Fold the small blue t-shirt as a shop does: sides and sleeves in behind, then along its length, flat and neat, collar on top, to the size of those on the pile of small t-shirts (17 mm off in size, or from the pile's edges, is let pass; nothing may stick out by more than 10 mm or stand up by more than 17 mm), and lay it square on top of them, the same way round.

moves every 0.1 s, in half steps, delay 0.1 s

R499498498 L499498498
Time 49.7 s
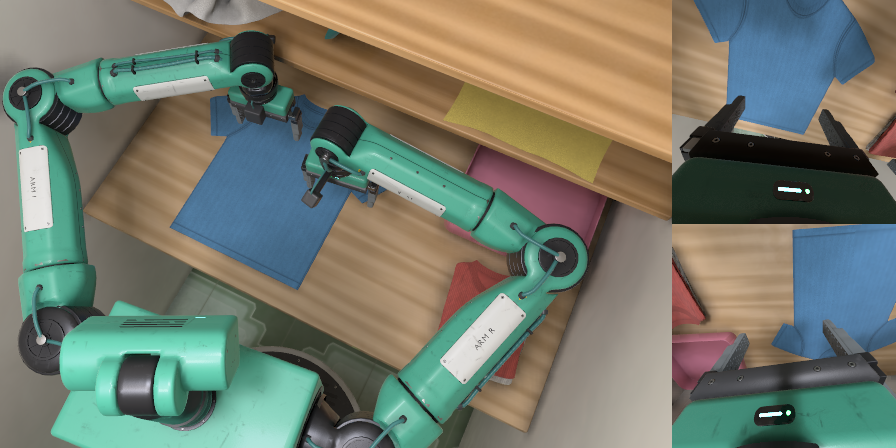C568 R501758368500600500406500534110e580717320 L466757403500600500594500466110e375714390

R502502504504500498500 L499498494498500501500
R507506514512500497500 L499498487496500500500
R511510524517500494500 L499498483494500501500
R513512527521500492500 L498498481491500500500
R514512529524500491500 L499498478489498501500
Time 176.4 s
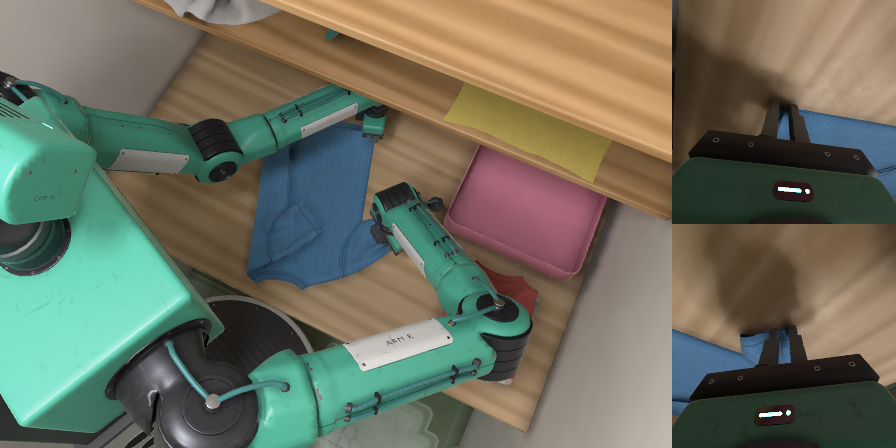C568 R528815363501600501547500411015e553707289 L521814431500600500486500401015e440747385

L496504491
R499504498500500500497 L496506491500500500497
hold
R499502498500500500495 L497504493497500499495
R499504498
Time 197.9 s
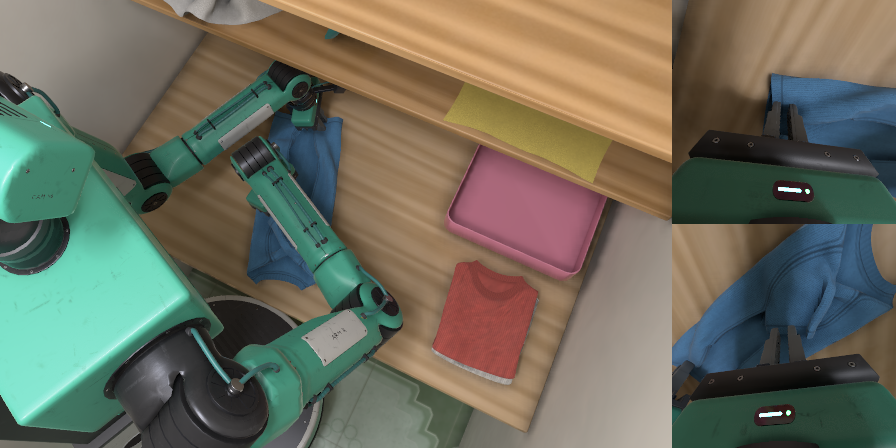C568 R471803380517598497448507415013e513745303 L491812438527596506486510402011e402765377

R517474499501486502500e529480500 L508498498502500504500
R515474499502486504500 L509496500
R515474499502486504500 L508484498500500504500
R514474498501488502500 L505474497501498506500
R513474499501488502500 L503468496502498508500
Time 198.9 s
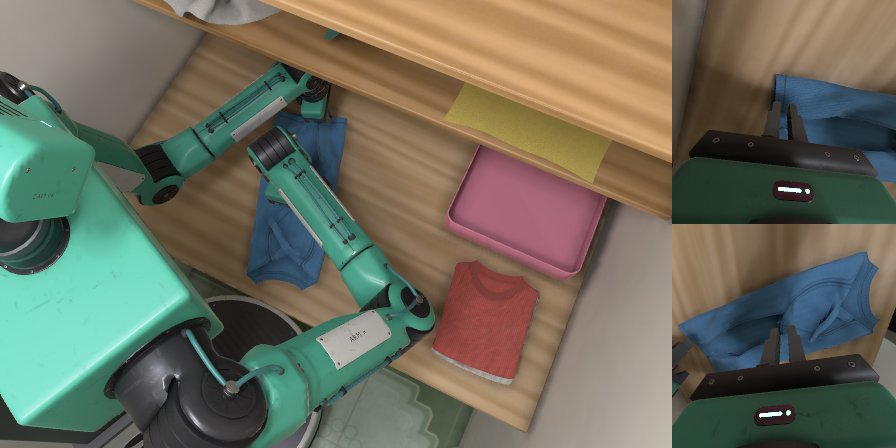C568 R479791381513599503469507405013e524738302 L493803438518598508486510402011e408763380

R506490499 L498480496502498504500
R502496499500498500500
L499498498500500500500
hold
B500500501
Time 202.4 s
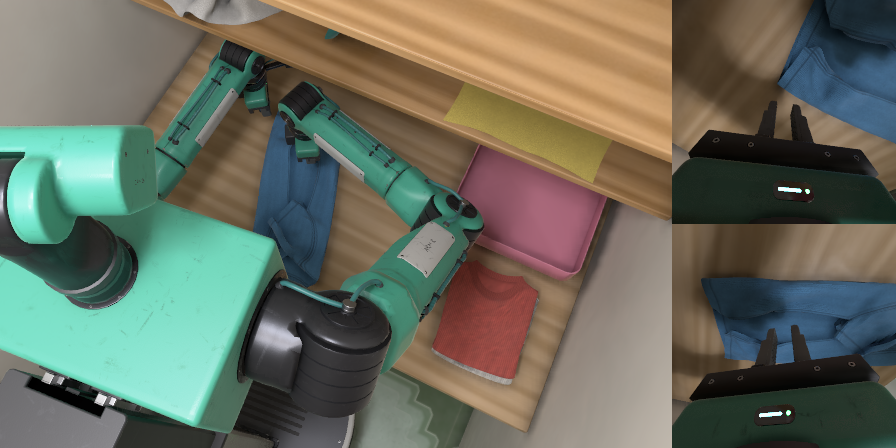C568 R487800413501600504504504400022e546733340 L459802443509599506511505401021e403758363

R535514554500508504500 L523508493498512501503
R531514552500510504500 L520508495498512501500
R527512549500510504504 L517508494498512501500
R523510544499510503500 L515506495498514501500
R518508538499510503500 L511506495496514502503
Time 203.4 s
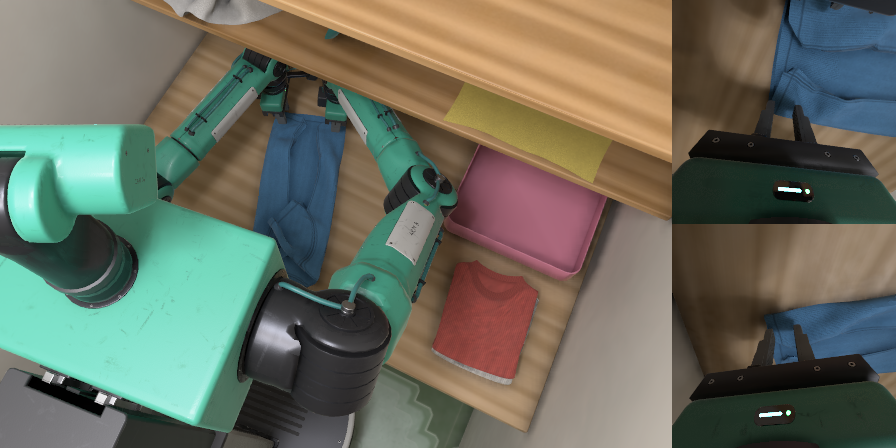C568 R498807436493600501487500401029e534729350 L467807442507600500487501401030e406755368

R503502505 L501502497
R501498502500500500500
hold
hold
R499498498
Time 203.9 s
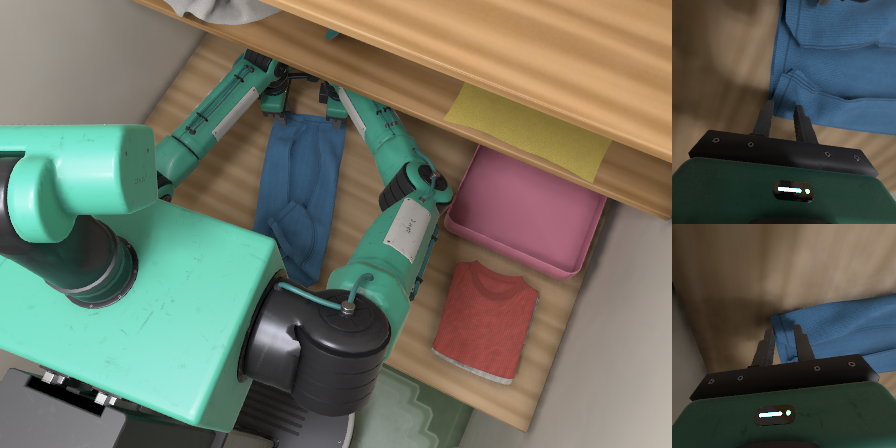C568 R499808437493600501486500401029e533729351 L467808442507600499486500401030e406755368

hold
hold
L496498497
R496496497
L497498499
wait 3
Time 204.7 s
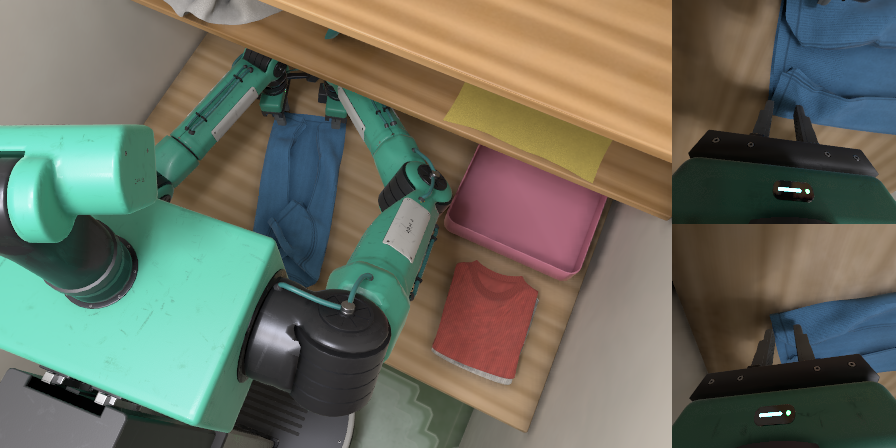C568 R498808437493600501486500401029e533729351 L466808442507600499486500401030e406755368

R501504493 L498504496
R501510488 L498510496497502499500
R499514489 L498512496
R499514494 L499510498500500500500
R500516496 L499512498
R499514498 L499510498
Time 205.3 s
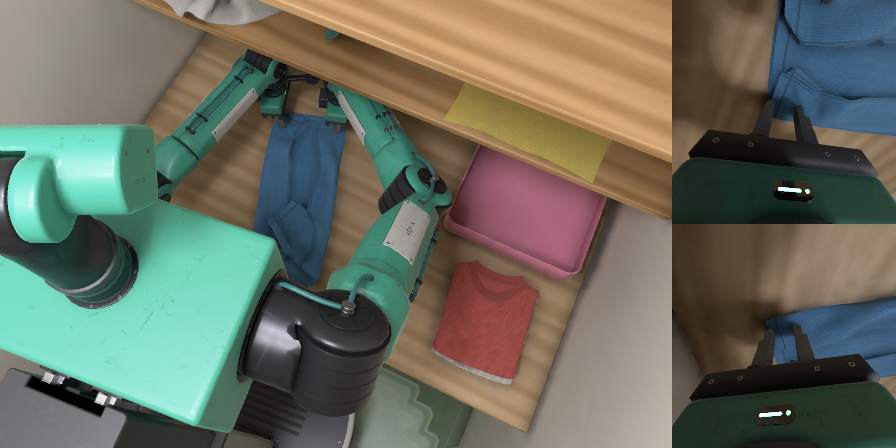C568 R499811436493600501486500401029e532731350 L466811442507600498485499401030e406755368

R499508498 L499506498
hold
hold
hold
R501500497 L499500498
R499504498 L499504498
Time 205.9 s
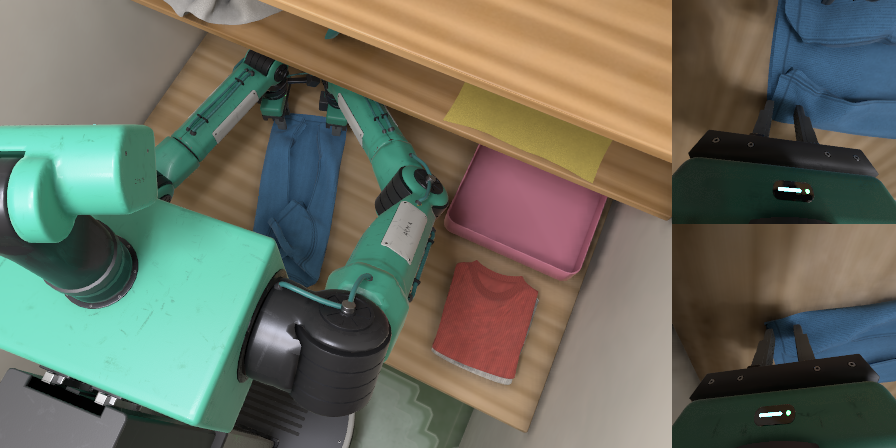C568 R499813436493600501486500401029e532731350 L466812442507600498485499401030e406755368

R499506498 L501506497
R499506498 L501506497
R498506496 L499506498
R499506498
R499506498
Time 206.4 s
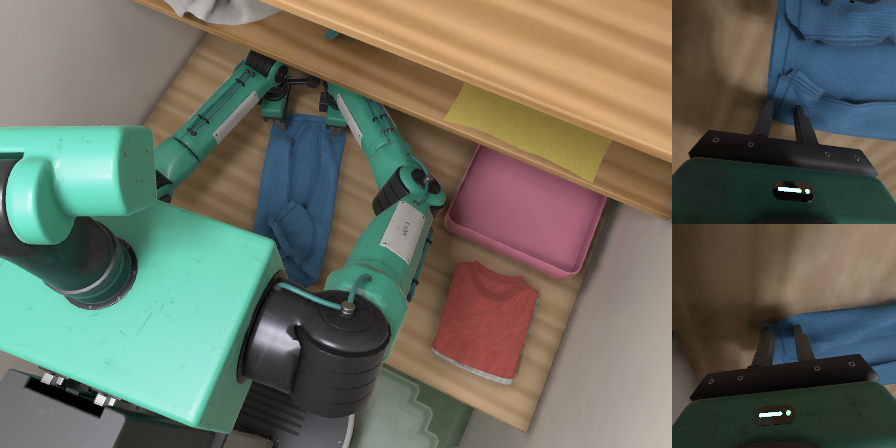C568 R498814436493600501486500401028e531731350 L466813442507600499485500401030e406755368

hold
hold
hold
R498506496500500500497 L498506496500500500496
hold
R499504494500500500497 L497504495500500500497
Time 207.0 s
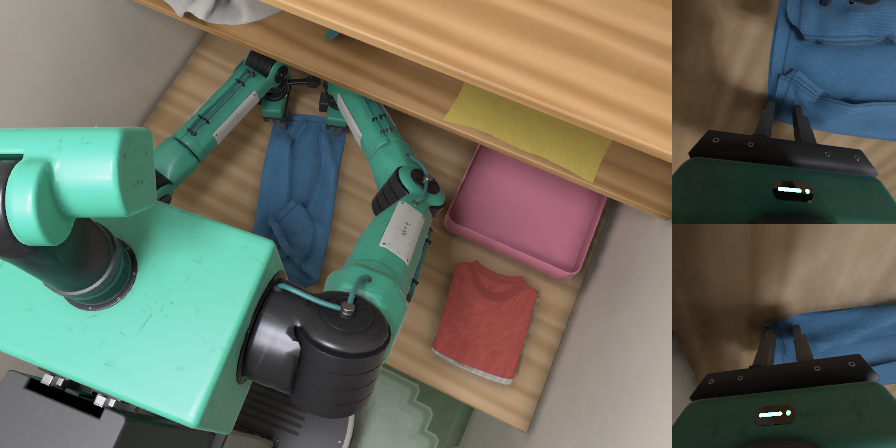C568 R498814436493600501486500401026e530731350 L466813442507600499485500401027e406755368

L498504492
R499504494500500500497 L498506492500500500497
R498504492
R498506492500500500497 L497504495498500501497
L497504493
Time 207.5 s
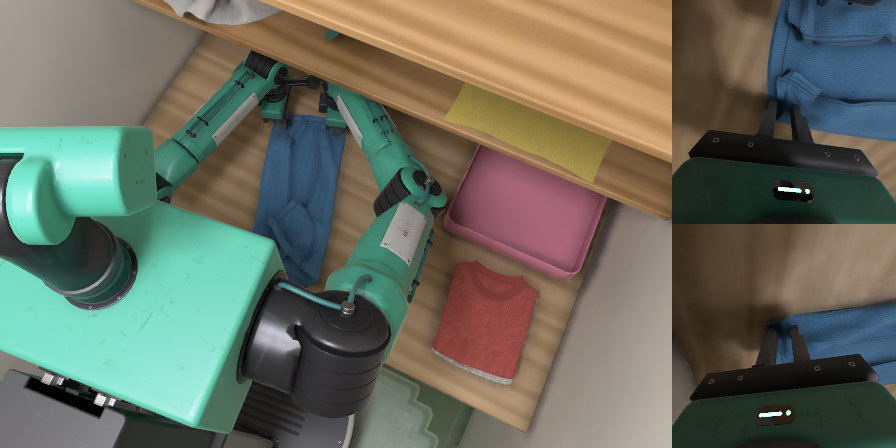C568 R498814435493600501486500401018e531732350 L466813441507600499485500401019e406755367

R501504493500502500497 L497504493500500500497
R500504491 L497506493
R498506492498500501497 L499506494500500500497
R498506492 L498504492
R499504494500500500497 L497506493498500501497
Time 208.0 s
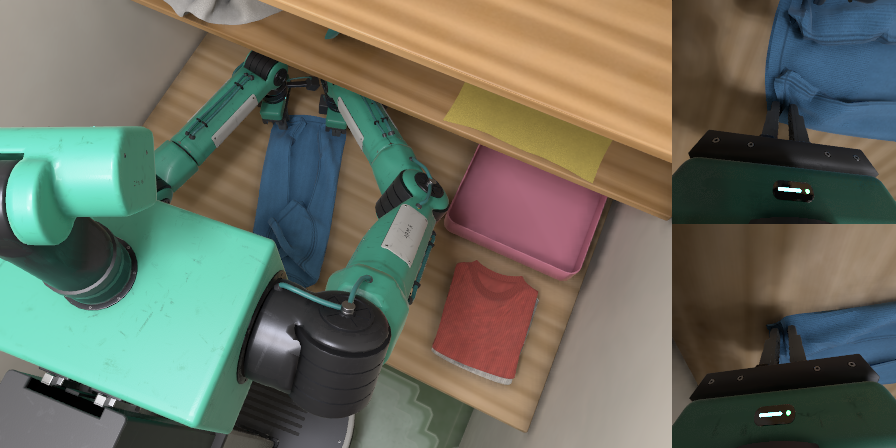C568 R498814434493600501485500401013e532732349 L466813440508600499485500401014e405756366

R498504492
R498506492500500500497 L497506495500500500497
L497506493
R499504494499500498495 L497504493501500502495
L497506495
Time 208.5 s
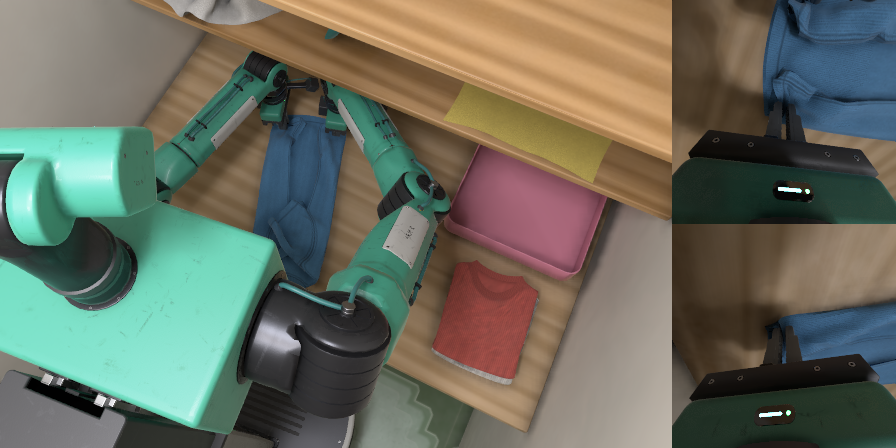C568 R498814433493600502485501401003e533732348 L466813439507600499485501401003e405756365

L498506496498500501500
R500506496
hold
R499504494
hold
hold
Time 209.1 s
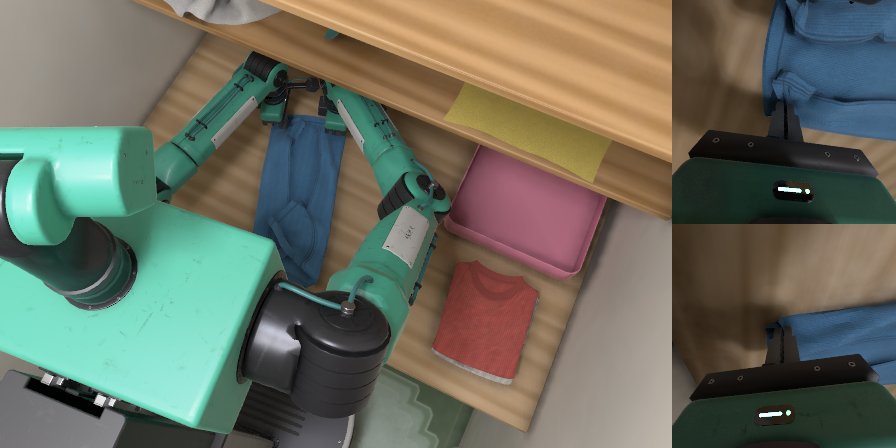C568 R498814433493600502485501401003e533732348 L466813439507600499485500401003e405756366

L497504495
hold
hold
hold
R500496496503498501500 L497498495504500500500
R501488493504498500500 L497488495506498499500
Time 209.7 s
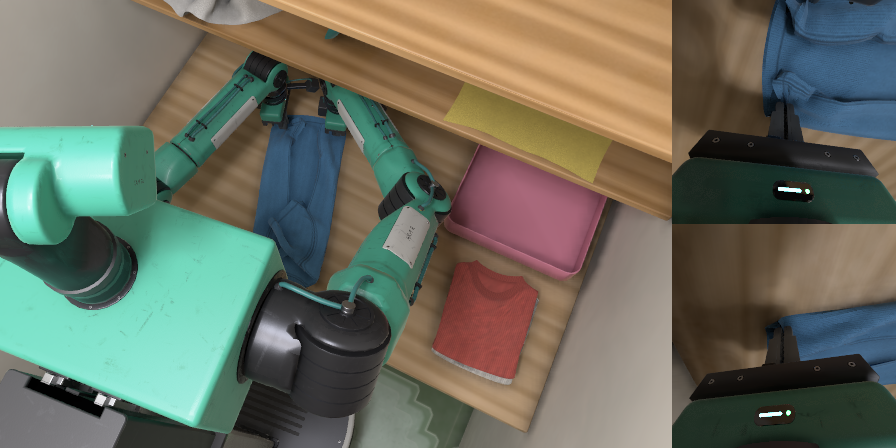C568 R498814433493600502485501401003e534733348 L466813439507600499485500401003e405757365

R503480492508498498500 L497480495508498498500
R501474493511500499500 L496476495511500499500
R501474493513500499500 L495476494513500499500
R501474493513500499500 L495472494513500499500
R500474491513500499500 L495472494513500499500
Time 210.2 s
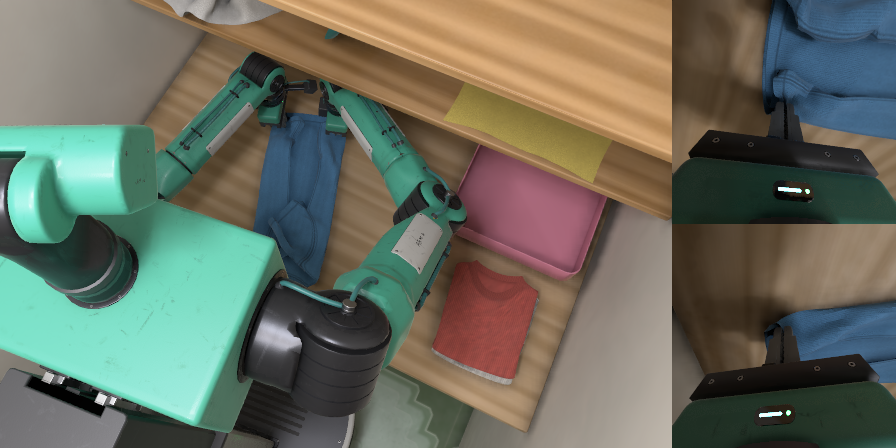C568 R499809432494599511486510401003e542734342 L465808438508599509486510401003e401760360

R500472491513500499500 L496474491514500498500
R499474489513500499500 L498474490514500498500
R501474488514500498500 L497474488514500498500
R499476487514500498500 L495476489513500499500
R499478487513500499500 L495478489513500499500
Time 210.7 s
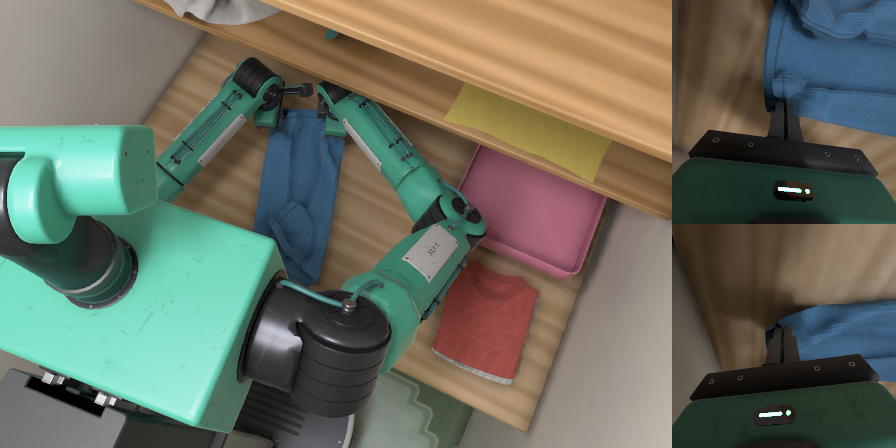C568 R499802430496597523486523404003e549734336 L464801436510597522486523404003e396762355

R499480487511500499500 L498480490512500497500
R499482489510500498500 L498484490510500498500
R499488494 L497488495
L498494496
hold
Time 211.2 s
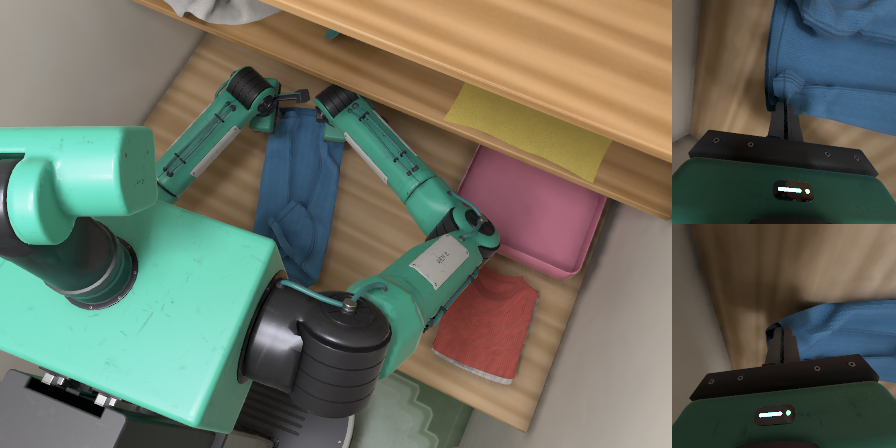C568 R499798427497595531487530406003e552735333 L464797434511595529487531406003e394764352

R497498499
hold
hold
R498480492509500500500 L498482492508500498500
R497462484517500499500 L496464486516500497500
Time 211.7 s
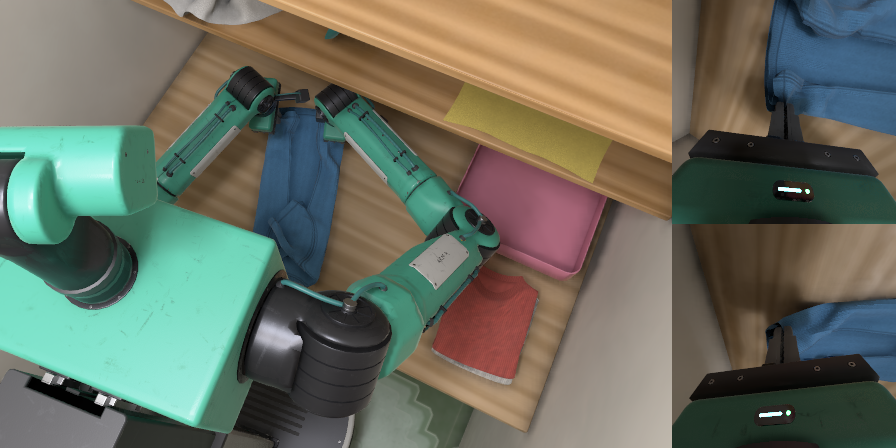C568 R499796427497594533486532406003e553735332 L464796433512594531487532406003e393764352

R495456476521500497500 L494458478519500498500
R495458471518500496500 L494458474519500498500
R494462469518500496500 L494460469519500498500
R494462468519500498500 L494462468519500498500
R494464463517500499500 L493464466516500497500e484508466
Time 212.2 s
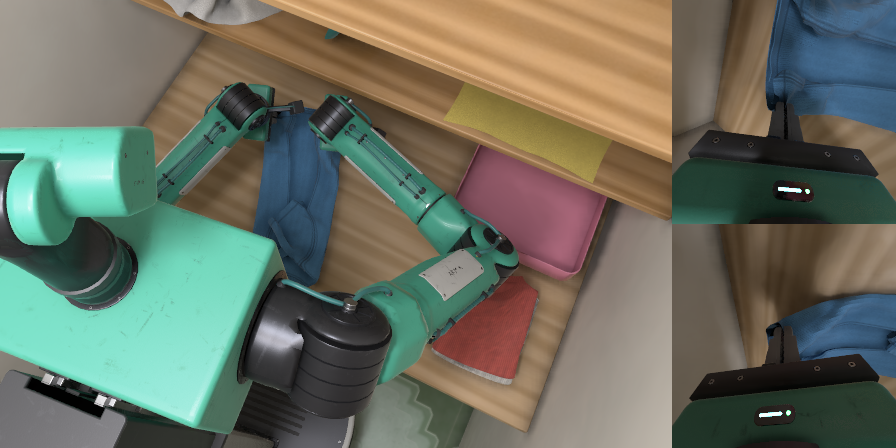C568 R498786421500588548488547413003e559735325 L463786427514588546487547413003e388766346

R495464461516500497500 L493464461516500497500
R492466455514500498500 L492466455514500498500
R492470451513500499500e522498467 L490468451514500498500
R491470449513500499500 L490470447513500499500
R491474444512500497500 L490474445511500499500
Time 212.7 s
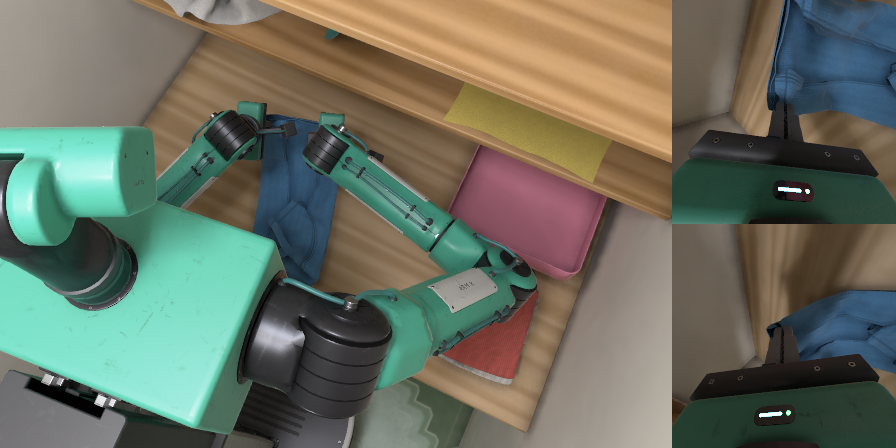C568 R496776408501579561488560421003e567736314 L461776414516580558489560421002e381768334

R491482443510500498500 L491480444509500500500
R489488443508500498500 L491488444508500498500
R490494445506500499500 L490494445506500499500
R490496447504500500500 L490498447504500500500
R491498449 L491500449504500498500
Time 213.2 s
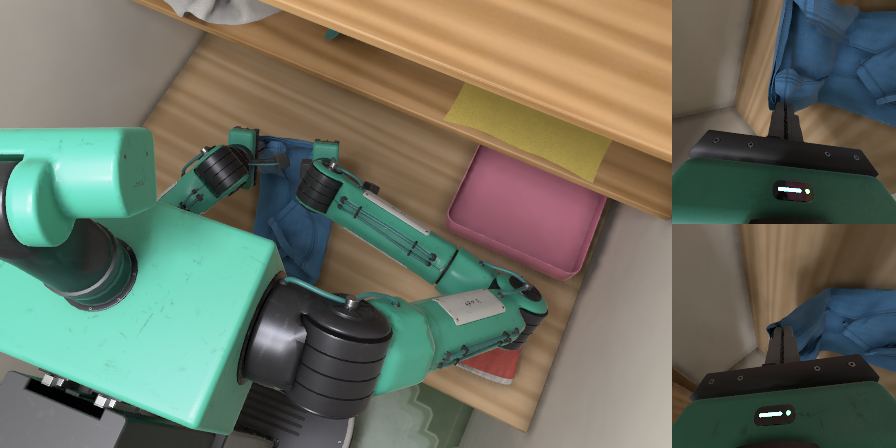C568 R494774394502575566489566425003e569737305 L459773400516576563489565425002e376769325

R490500451502500499500 L492498451504500498500
R489500454504500498500 L492498455
R492500460 L494500459
R495498476 L495500476
hold
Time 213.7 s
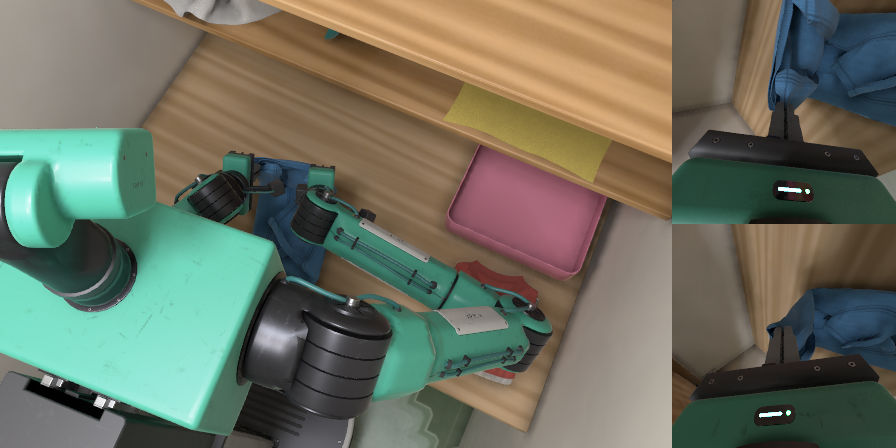C568 R492774382502574568489567427003e570739296 L457773388517574565489567426002e371768315

R497500499
hold
L499498498502500499500
L498498496
R499498498
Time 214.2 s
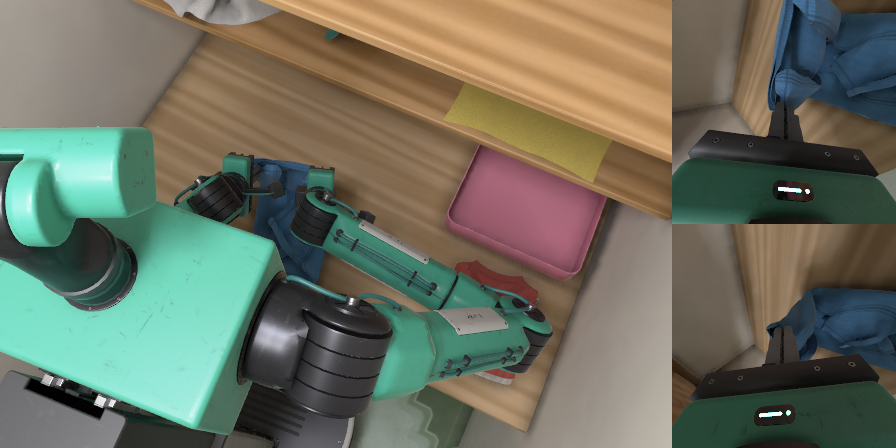C568 R492774382502574567489567427003e570739296 L457773388517574565489567427002e371768315

hold
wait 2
R498498501 L498498501
B499500500
R497498504 L499498503 B498500500
R497498504 L499498503 B497499500
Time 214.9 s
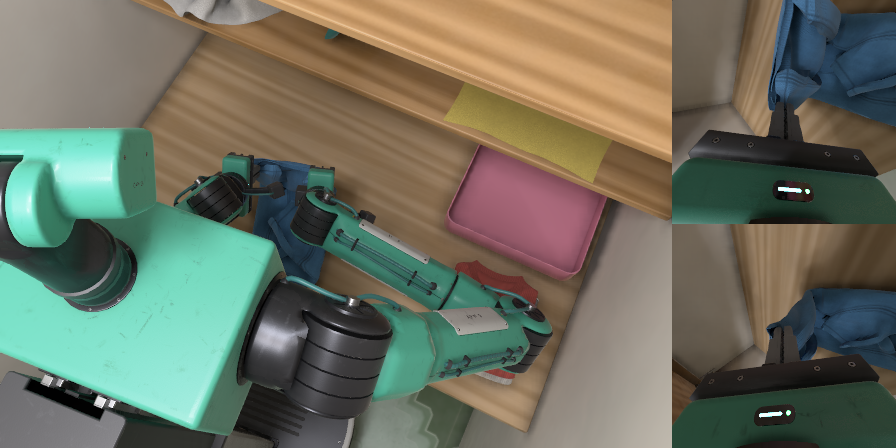C568 R492774382502574567489567427003e570739296 L457773389517574565489567427002e371768315

R498498505 L498498505 B496499500
R501498506 L499500507 B496499499
R499498507 L499500507 B496499499
R498498510 L498498510500498500500 B495499499
R499498512500498500500 L499498512 B494499499
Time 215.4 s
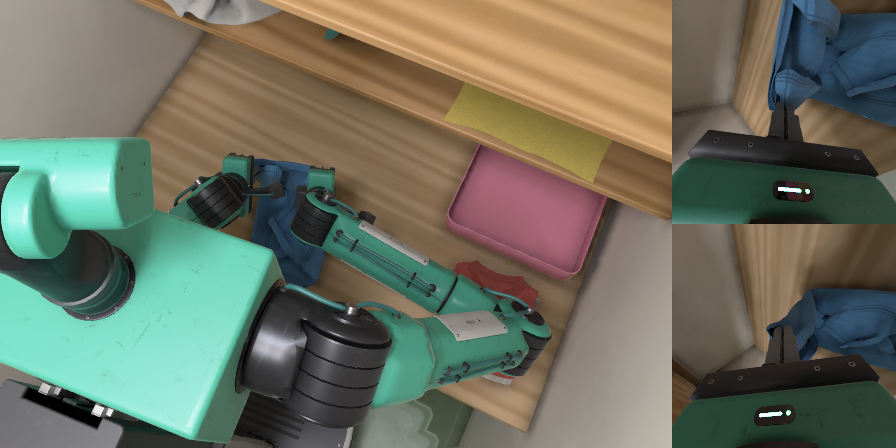C568 R493774382502574567489567427003e569739295 L457773389517574565489567427002e372769314

R499498512 L498498510 B493499499
R500498513 L499498512 B493499499
R498498514 L500498513 B493499498
R499498516 L501500515 B492499498
R501498517 L499500516 B491499499
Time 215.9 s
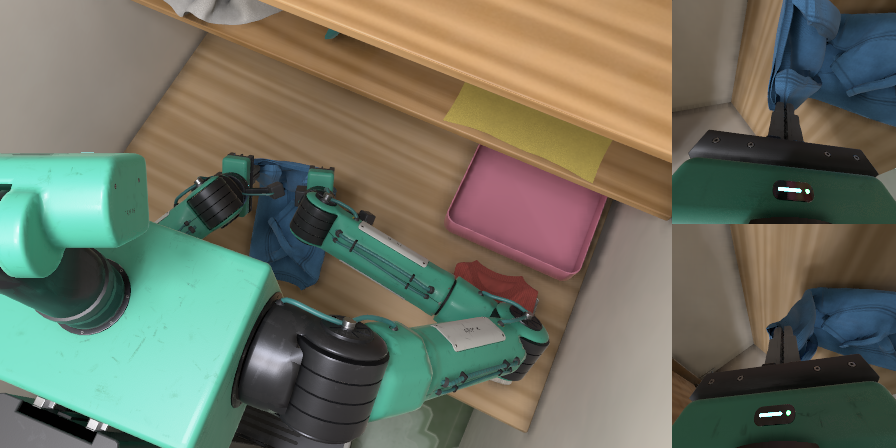C568 R492774382502574567489567427003e568739293 L457773389517574565489567426002e372769313

R501498517 L499498516 B491499499
R500498518 L500498518500498500500 B490498498
R499498521500498500500 L500498520 B489498498
R499498521 L500498520 B489498498
R499498522e500494520 L499498521 B489498498
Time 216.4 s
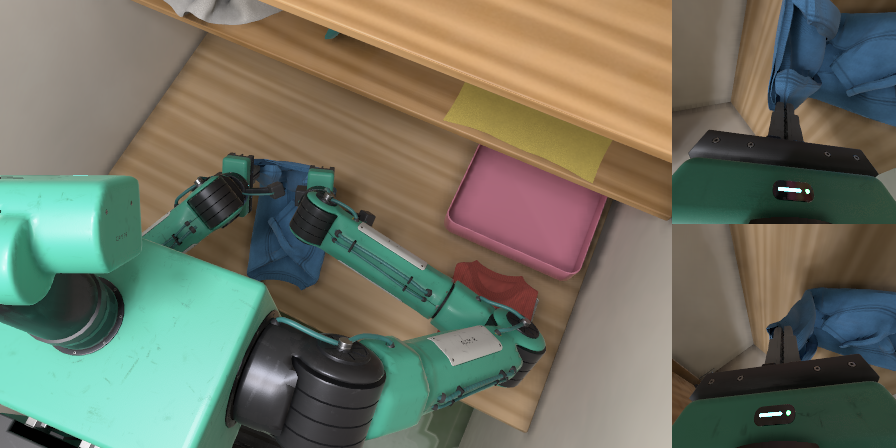C568 R492774382502574567490567426003e566738290 L457773388516574565489567426002e373769312

R500498524 L498498523 B488498498
R500498524 L500498524 B487498497
R500498524502498499500 L500498524502498499500 B487498497
R500498524 L499498522 B487498498
R499498527 L500498524 B487498498
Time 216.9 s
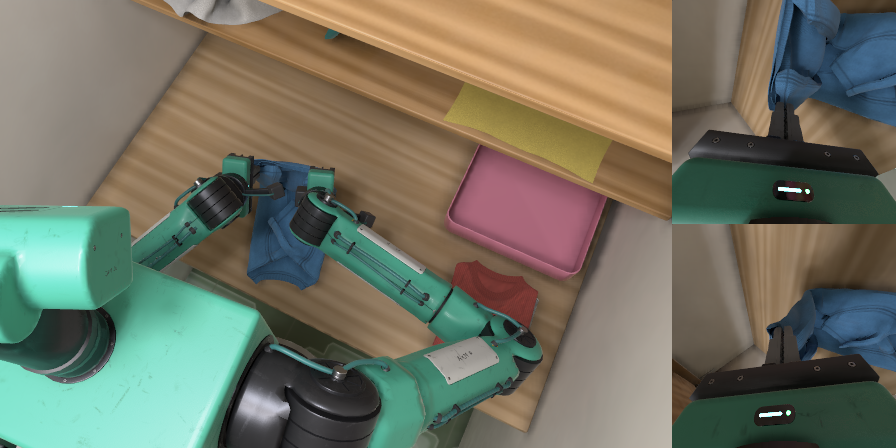C568 R492774382502574567490567427003e565738287 L457773388517574565490567427002e373769310

R500498529 L500498529 B486498497
R501498530500498500500 L500500529500498500500 B485498497
R500498529 L499498527 B485497497
R500496529 L499496527 B485497497
R501498530 L500498529 B485498497
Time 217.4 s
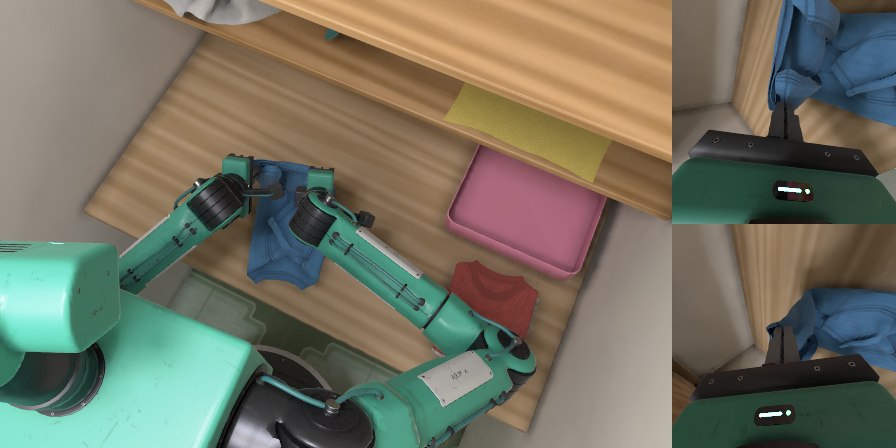C568 R492774382502574567490567427003e561737283 L457773388517574565489567427002e374769308

R502498532 L501498530500498500500 B484498497
R500498533500498500500 L499500531 B484497497
R499498531 L501498530 B484497497
R501496530 L501496530 B484498497
R502498532 L501498530 B483498497
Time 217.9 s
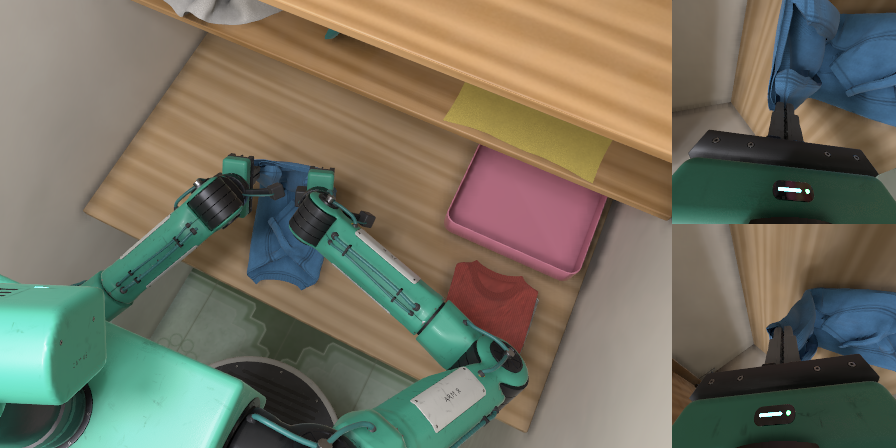C568 R492774382502574567489567427003e557736278 L457773388517574565489567426002e375768306

R500498533500498500500 L499498531500498500500 B483497497
R500496533 L499498531 B483497497
R503496534502498499500 L502498532 B483497497
R501498535 L502498532 B483497497
R501498535 L500498533502498499500 B483497497
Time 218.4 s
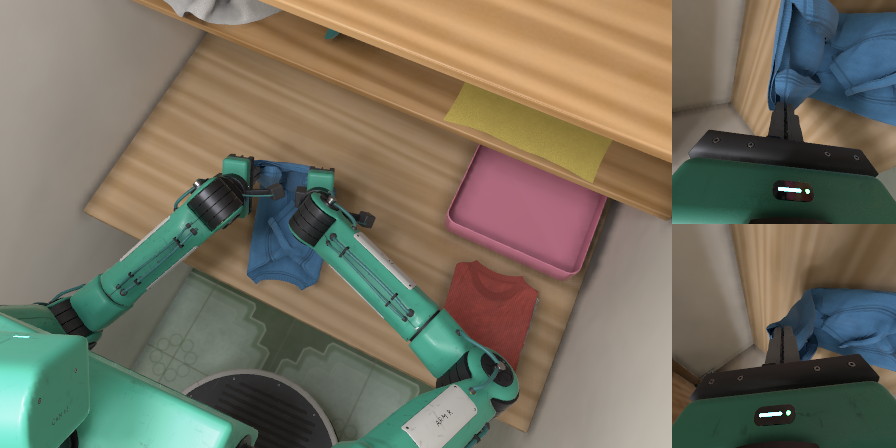C568 R492774382502574567490567427003e552734274 L457773388517574565489567426002e376766303

R501498535 L500498533 B482497497
R500498533500498500500 L500498533 B482497497
R502496532 L501498530500498500500 B483498497
R503496534 L502498532 B483498497
R501498535 L501498535 B483497497
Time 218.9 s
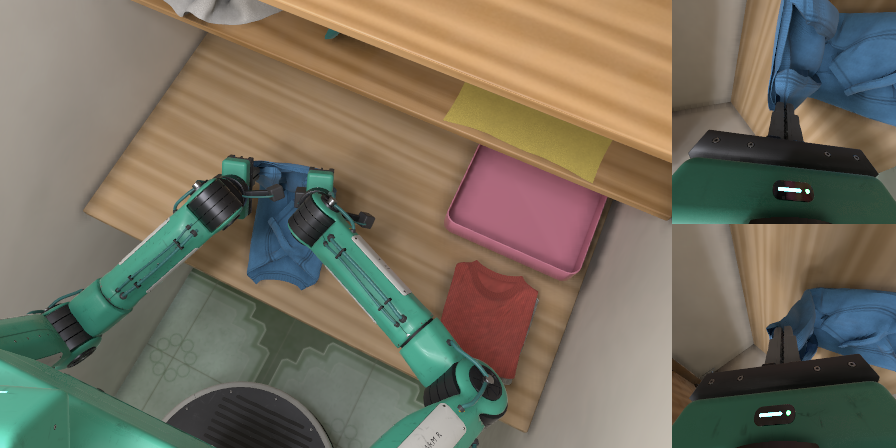C568 R492774381502574567490567427003e548733270 L457773388516574565490567426002e376765301

R500498533500498500500 L500498533 B483497496
R500496533 L501498530 B483497496
R502498532 L501496530502498499500 B483497497
R500498533503498501500 L501496530 B483497497
R502498532e490486527 L501498530500498500500e517492518 B483498497
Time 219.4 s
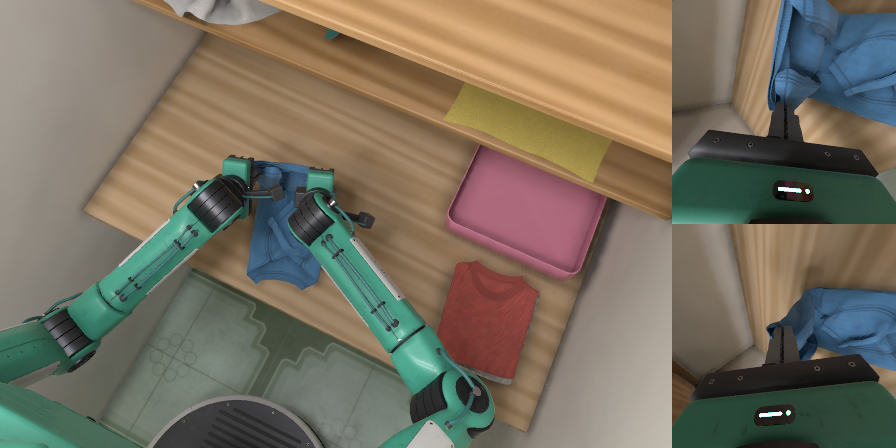C568 R492774381502574567490567427003e542730265 L457773387517574565490567427002e378762298

R502496532e489484527 L501498530e517492518 B484498497
R502496532 L501498530 B484497497
R502498532500498500500 L499498531 B484497497
R502498528 L500498529 B484498497
R499496527 L499498527500498500500 B485498497
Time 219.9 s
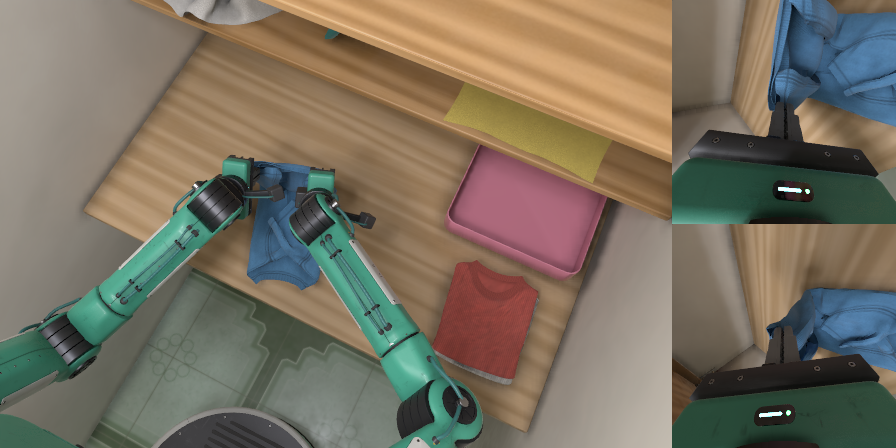C568 R492774381502574567489567427003e536727262 L457774387517574565489567427002e379760295

R500496529 L499496527 B485497498
R501496530 L502498528 B485497498
R502498528 L502498528 B486498497
R501498526500498500500 L500498524503498501500 B486498497
R501498526 L500498524 B486498498
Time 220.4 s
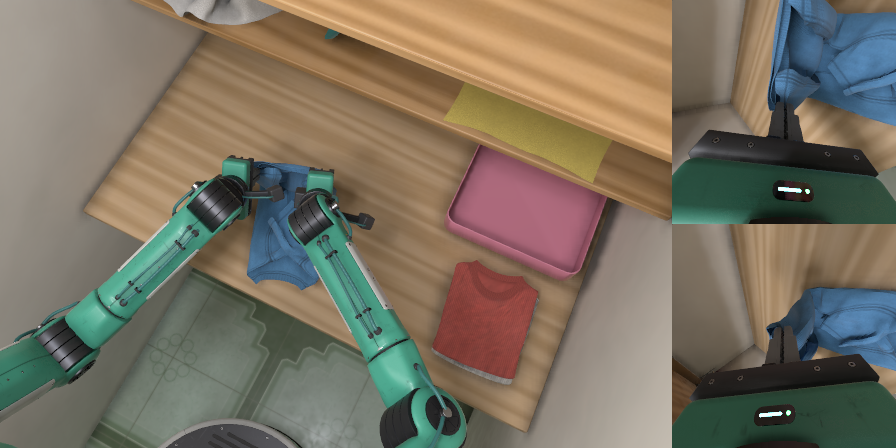C568 R492774381502574567489567426003e530725259 L457774387516574565489567427002e380758292

R500496524502498499500 L502496523 B487498498
R502496523 L501496522 B488498497
R504498522 L499498522500498500500 B488498497
R501496522 L501498522 B488498498
R500496520 L500498520 B489498498
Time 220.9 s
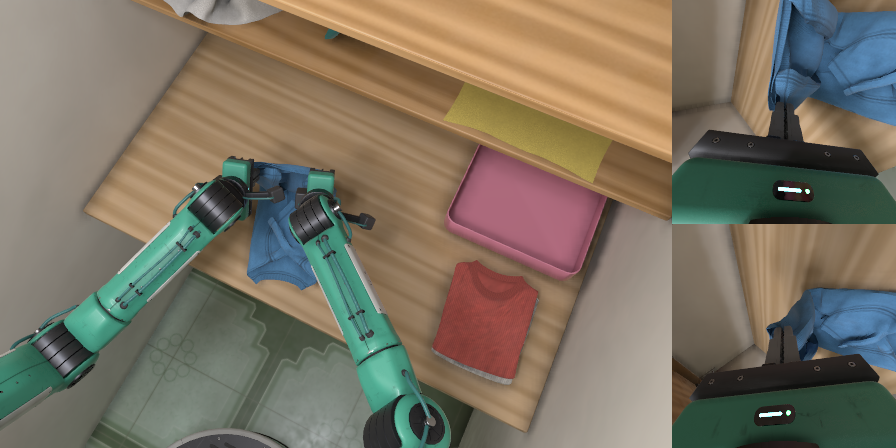C568 R492774381502574567489567427003e524722256 L457774387516574565489567427002e381755290

R500496520 L500496518 B489498498
R500498520500498500500 L500496518 B490498498
R501498517 L501498517 B491499498
R501496515 L501498515 B491499499
R501496515 L501498515500498500500 B491499499
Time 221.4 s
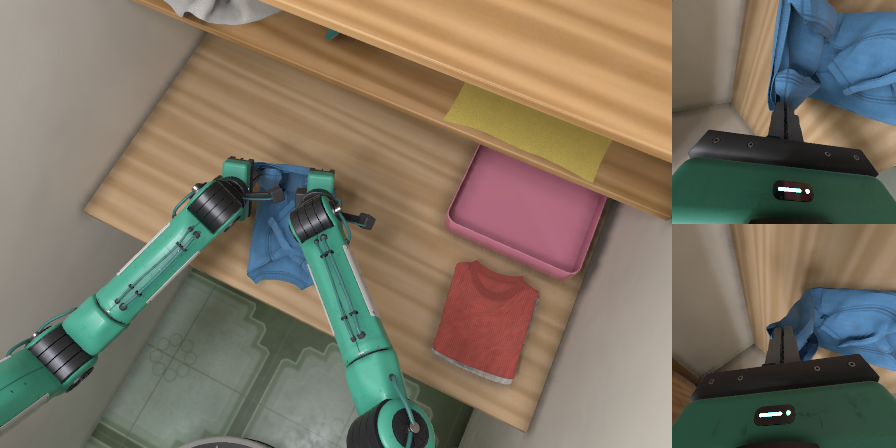C568 R492774381502574567490567427003e519720255 L457773387517574565489567427002e381753289

R500496513 L500496513 B492498498
R501498511 L501496511 B493499498
R502498510 L501498511 B493499499
R501498511 L501498511 B494499499
R500496509 L500498509 B495499499
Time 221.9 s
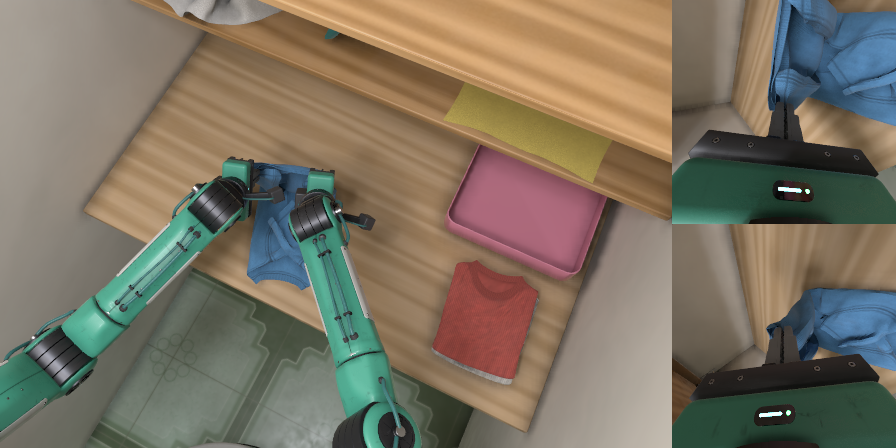C568 R492774380502574567489567427003e514718253 L457774387516574565489567427002e382751287

R501496506 L501496506 B495499499
R501496506 L500498504 B495499499
R499496503 L501498502 B496499500
R499496503 L501496502
L499498503 B498500500
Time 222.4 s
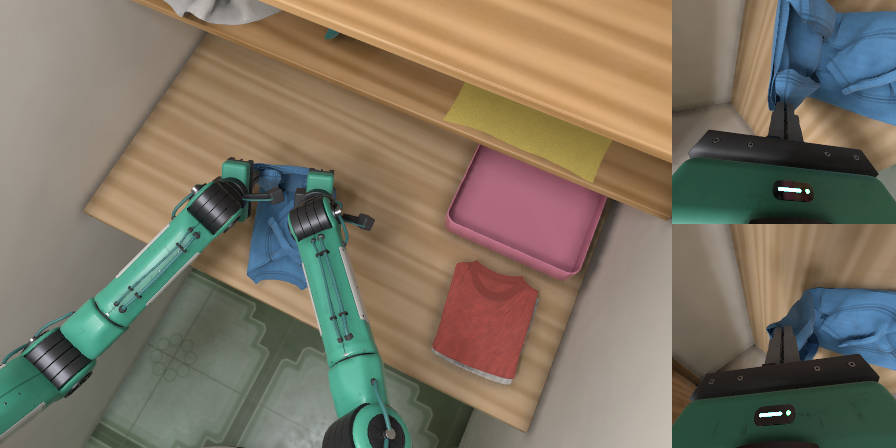C568 R492774380502574567489567427003e510716253 L457773386517574565489567427002e382750286

R503500501
L500498500
R498496496
hold
hold
hold
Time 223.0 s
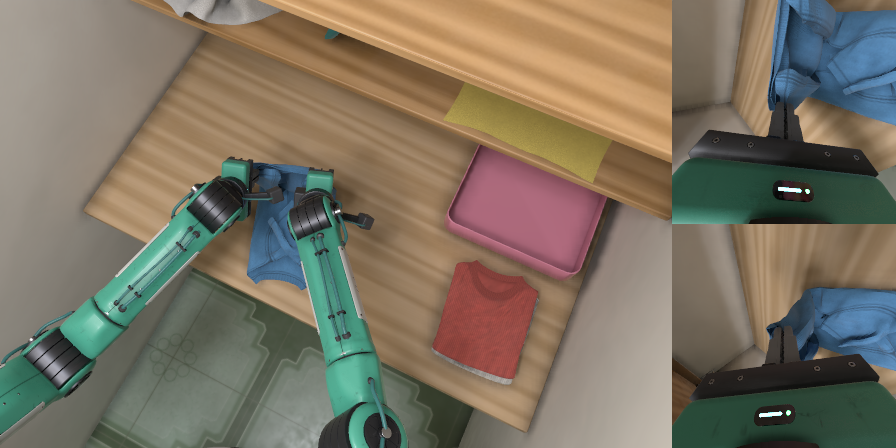C568 R492774381502574567489567427003e509716253 L457774387517574565489567427002e382750286

R500502480502500499500 L499500483502500499500
R499506465505500497500 L497506470504500500500
R496510460508500498500 L496510462506498499500
R494512459507500501500 L496510460508498498500
R492516460506500499500 L496516458508500498500
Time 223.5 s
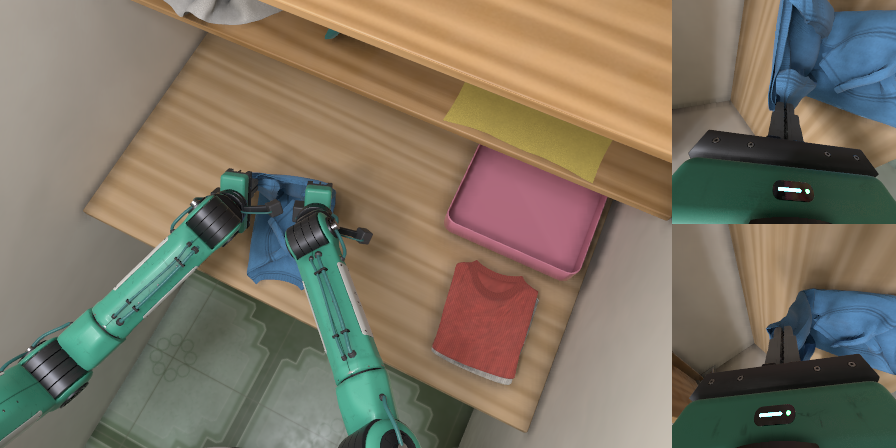C568 R491777373503571570489570430003e516722246 L456776380517571568490570429002e379754280

R492520460506500499500 L495520461508500498500
R492522460508500498500 L495522461508500498500
R492524460508500498500 L495522461508500498500
R492526460508498498500 L495526461508500498500
R493528461508498498500 L497530461508500498500
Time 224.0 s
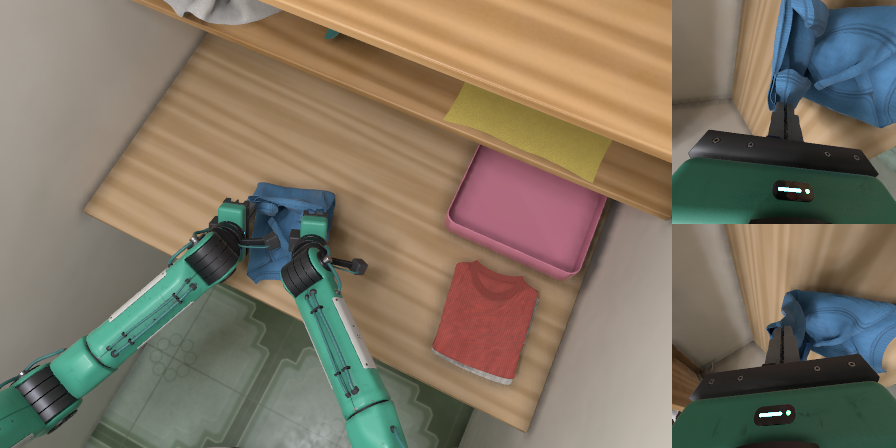C568 R489782364504567575490575434003e520729237 L455782370518566573491575434002e374759272

R492534464509500500500 L498534463506500499500
R493536466506500499500 L497536466506500499500
R492538468506500499500 L495538467508500498500
R493538470506500499500 L496538469506500499500
R493538472506500499500 L498536472506500499500
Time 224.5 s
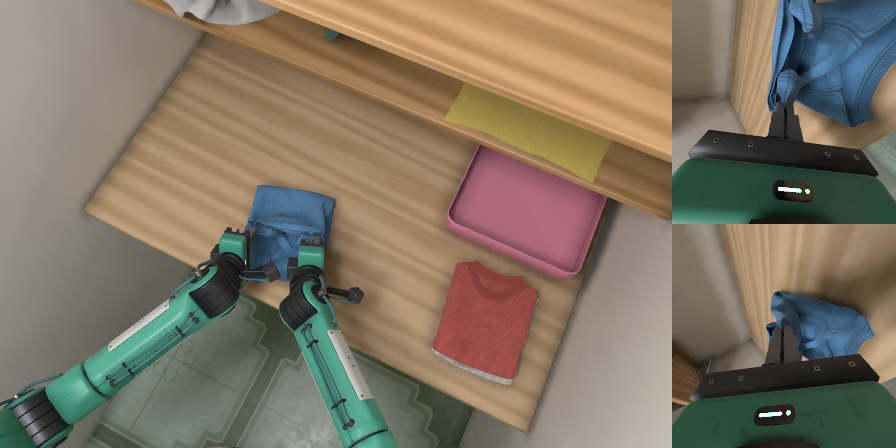C568 R487793355504562579491579439003e521738228 L454792361518561577492579439002e370763263

R495536476506500499500 L497536475506500499500
R495536480 L496538478504500500500
R495536480504500498500 L498536481504500500500
R494532483504500498500 L499532483
R496528486 L499528485502500499500
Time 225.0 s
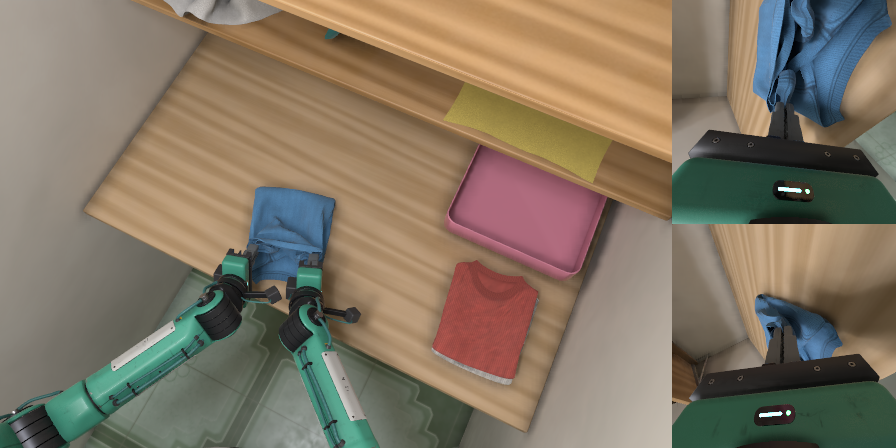C568 R486804349505558581492581443003e516746220 L454803355518558580492582443002e369766255

R498516492 L500514491
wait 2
L499498498
hold
R499496498503500501500 L499496498502500499500
R496492497509502500500 L499492498508500498500
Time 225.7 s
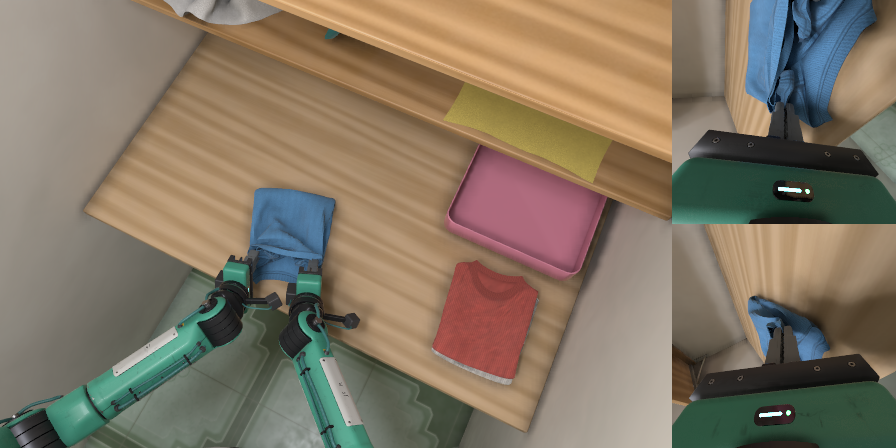C568 R486806348505558582492582443003e515748219 L454805354518557580492582443002e369766254

R496488497514502498500 L498488496513500499500
R497486495518500496500e484518481 L499486494517500499500
R499484494519500498500e485518478 L499486494517500499500
R500484496519500498500e476524476 L499488494518500496500
R498486496518500496500 L499486494518500496500
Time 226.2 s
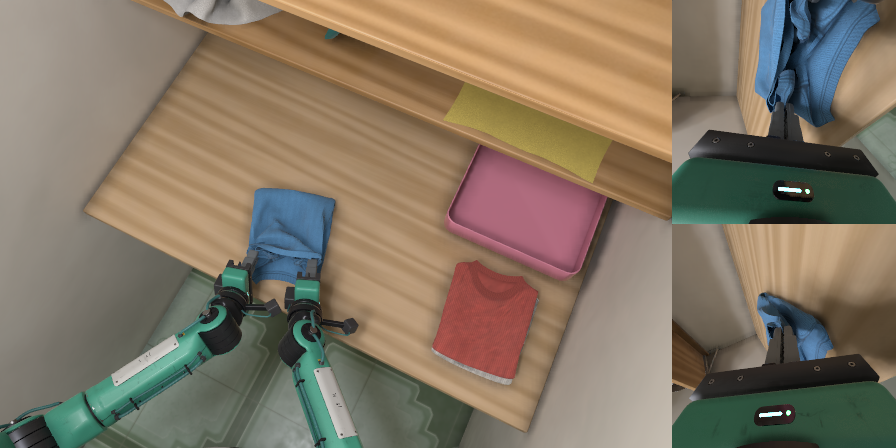C568 R486803347506546589493589455002e511753213 L454803354519546587493589454002e368767251

R499486494518500496500 L499486494519502498500
R499486494519500498510 L497486495517500499510
R499490494513500499507 L498492496510500498507
L498496496504500498500
hold
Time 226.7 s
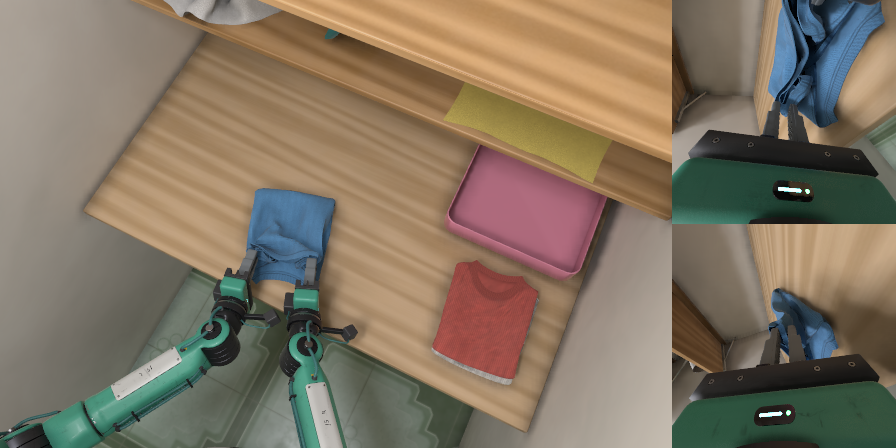C568 R485801346506533594495594467009e504758207 L454800352521534592495594466009e367768248

R499500498500500500505 L499498498500500500505
R498498496
hold
hold
L498498496
